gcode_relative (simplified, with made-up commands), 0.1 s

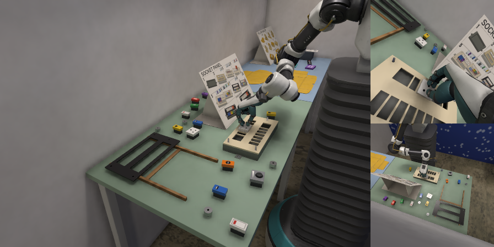R 174 -424 71, 0 0 -100, 0 -100 0, 9, tips 15 36 124, 24 59 125, 6 59 125, -10 41 65, -21 39 58. Base. Camera 1095 -118 599, -72 -49 -48, -55 84 -4

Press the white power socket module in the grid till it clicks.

G91 G1 X0.0 Y0.0 Z0.0 A0.0 B0.0 C0.0 S10.5
